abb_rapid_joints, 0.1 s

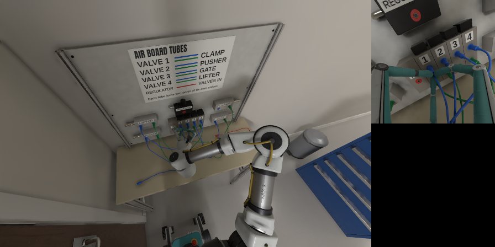R joints 143 28 -126 127 -142 84 82, 694 -140 165, 95 -19 -25, -31 -56 -77, 4, tips 0 -7 168, 8 4 168, -8 5 168. Torso joints 203. Base. Head -16 53. Camera 219 -26 864, 57 -17 -80, -28 -96 0
MoveAbsJ [143.4,27.8,-126.0,126.6,-141.9,83.9,82.1], vmax, fine, tool0;
g_MoveTo 4.3;
Set_thumb [0.0,-7.3,167.8];
Set_index [8.0,4.5,168.3];
Set_middle [-7.8,4.9,168.5];
Set_torso [203.3];
Set_base [0.0,0.0,0.0];
Set_head [-16.5,53.3];

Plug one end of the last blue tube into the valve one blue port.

MoveAbsJ [143.2,27.6,-125.9,125.2,-141.8,83.1,81.4], vmax, fine, tool0;
g_MoveTo 0.0;
Set_thumb [0.0,0.7,162.8];
Set_index [-3.0,-1.5,161.3];
Set_middle [3.2,-2.1,161.5];
Set_base [0.0,-0.1,0.0];
Set_head [-16.5,53.4];
